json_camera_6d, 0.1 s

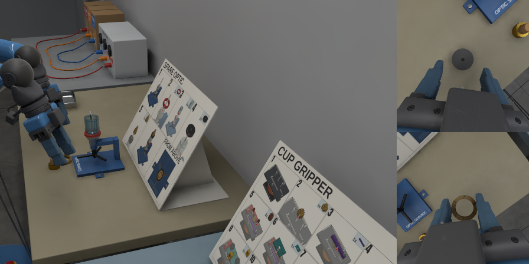R -331 57 1203, 40 85 34, -15 42 -89, 45. L -447 -21 1531, 33 92 20, -53 36 -77, 68. Base. Camera 702, 2 -91 -42
{"right": {"position": [-0.331, 0.057, 1.203], "rotation": [0.904, -0.310, -0.296, -0.148, 0.422, -0.895], "gripper": 0.045}, "left": {"position": [-0.447, -0.021, 1.531], "rotation": [0.778, -0.147, -0.611, -0.534, 0.357, -0.766], "gripper": 0.068}, "base": [0.000, 0.000, 0.000]}

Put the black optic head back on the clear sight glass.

{"right": {"position": [-0.331, 0.057, 1.203], "rotation": [0.904, -0.310, -0.296, -0.148, 0.422, -0.895], "gripper": 0.035}, "left": {"position": [-0.437, -0.006, 1.532], "rotation": [0.786, -0.145, -0.602, -0.527, 0.354, -0.773], "gripper": 0.068}, "base": [0.000, 0.000, 0.000]}
